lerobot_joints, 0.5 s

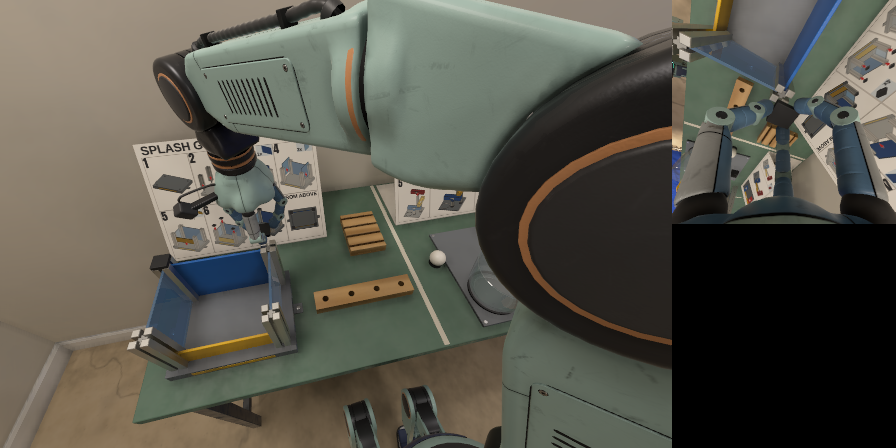R joints -38 9 85 -10 75 40, 393 266 218, 4 -2 -100, 100 0 4, 29, tips 0 -22 146, 20 10 146, -20 10 146. Torso joints 145. Base. Head -12 48. Camera 61 194 574, 65 -14 -74, -21 -98 0
{"j1.pos": -37.7, "j2.pos": 9.0, "j3.pos": 85.5, "j4.pos": -9.8, "j5.pos": 75.2, "j6.pos": 39.8, "grip.pos": 21, "thumb_x.pos": 0.0, "thumb_y.pos": -22.2, "thumb_z.pos": 146.1, "index_x.pos": 20.5, "index_y.pos": 10.1, "index_z.pos": 146.3, "middle_x.pos": -20.5, "middle_y.pos": 9.9, "middle_z.pos": 146.0, "t1.pos": 145.3, "forward.pos": 0.0, "left.pos": 0.0, "turn_left.pos": 0.0, "pan.pos": -11.9, "tilt.pos": 48.0}

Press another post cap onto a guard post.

{"j1.pos": -37.1, "j2.pos": 9.8, "j3.pos": 89.9, "j4.pos": -10.0, "j5.pos": 70.0, "j6.pos": 40.1, "grip.pos": 10, "thumb_x.pos": 0.0, "thumb_y.pos": -14.6, "thumb_z.pos": 142.7, "index_x.pos": 7.1, "index_y.pos": 3.9, "index_z.pos": 140.9, "middle_x.pos": -6.5, "middle_y.pos": 3.6, "middle_z.pos": 140.0, "t1.pos": 145.3, "forward.pos": -0.1, "left.pos": -0.1, "turn_left.pos": 0.0, "pan.pos": -11.7, "tilt.pos": 48.0}
